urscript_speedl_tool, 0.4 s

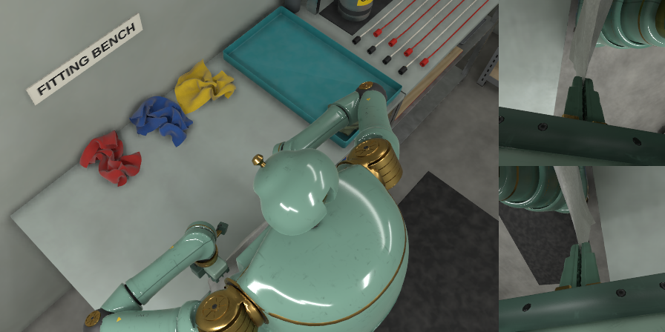R 131 1386 681, 10 99 -10, -72 14 68, 2. L -91 1386 445, 10 99 -9, 72 -14 -68, 2. Base. Camera 2330, 1 87 49, 100 -1 0

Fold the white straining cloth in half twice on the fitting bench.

speedl(in_tool([-0.001, 0.011, 0.110, 0.09, 0.00, -0.01]), a=5) # right
rq_move(245) # right
speedl(in_tool([0.000, -0.013, 0.112, -0.06, 0.00, -0.01]), a=5) # left
rq_move(243) # left
set_base([0.000, 0.000, 0.000])
